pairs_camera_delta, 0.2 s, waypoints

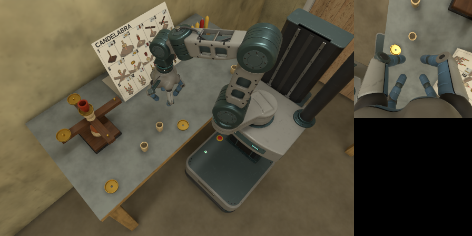R -45 -93 951, -1 52 86, -31 -81 49, 58, tips 0 -38 158, 38 0 158, 0 38 158, -38 0 158. Base. Camera 938, 1 -52 -86

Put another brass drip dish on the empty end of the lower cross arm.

position x=+33 y=+48 z=+33 rotation rx=+0.1 ry=-0.5 rz=-0.7 grip=-1 index index_x=+0 index_y=+0 index_z=+0 middle middle_x=+0 middle_y=+0 middle_z=+0 ring ring_x=+0 ring_y=+0 ring_z=+0 | base forward=+0 left=+0 turn_left=+0.0
